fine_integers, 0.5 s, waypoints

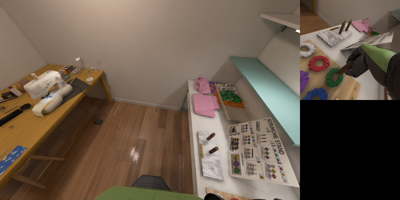R 100 -620 909, -5 5 -100, 99 10 -4, 18, tips 15 29 124, 24 62 126, 6 62 126, -10 42 60. Base. Head 5 48. Camera 128 6 1639, 67 6 -74, 9 -100 0
9997,-62025,90909,-20671,-22781,-42,1794,1522,2907,12440,2365,6247,12584,622,6155,12576,-982,4202,5988,0,0,0,860,8373

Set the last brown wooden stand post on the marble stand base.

15134,-54944,90799,-17666,-25314,-425,287,1549,3199,12342,2365,5947,12484,618,6007,12523,-982,4102,6088,-8,0,-6,868,8401
